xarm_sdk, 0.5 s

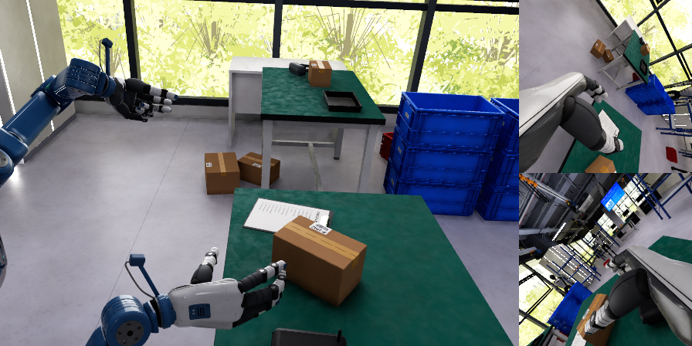R 779 10 325, 41 91 -9, 91 -41 9, 136, tips 21 -15 175, 30 148 177, 6 149 178, -18 150 173, -40 147 146. L 506 569 494, 94 21 -28, 33 -80 51, 113, tips 22 1 177, 33 -135 178, 9 -133 178, -14 -57 94, -30 -55 84. Camera 797 -730 938, 0 88 -47, 100 2 4
right.set_servo_cartesian([779.0, 10.4, 325.0, 134.5, -82.6, 111.2])
right.set_gripper_position(850)
right.move_thumb(21.2, -15.5, 175.3)
right.move_index(29.9, 148.4, 177.0)
right.move_middle(5.6, 149.1, 178.0)
right.move_ring(-17.8, 149.7, 172.7)
right.move_little(-39.9, 147.0, 145.9)
left.set_servo_cartesian([505.9, 569.5, 494.2, 118.6, -54.8, 78.5])
left.set_gripper_position(707)
left.move_thumb(21.5, 0.6, 176.7)
left.move_index(33.3, -134.9, 178.0)
left.move_middle(8.6, -133.3, 177.9)
left.move_ring(-14.2, -56.9, 93.8)
left.move_little(-30.1, -55.2, 84.4)

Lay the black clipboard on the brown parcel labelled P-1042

right.set_servo_cartesian([778.4, 9.1, 325.8, 133.5, -82.7, 112.2])
left.set_servo_cartesian([563.0, 603.6, 435.3, 100.3, -35.4, 100.2])
left.set_gripper_position(572)
left.move_thumb(21.6, -10.6, 176.7)
left.move_index(33.3, -124.5, 178.1)
left.move_middle(8.6, -122.9, 177.9)
left.move_ring(-14.3, -56.6, 93.7)
left.move_little(-29.7, -54.9, 84.6)
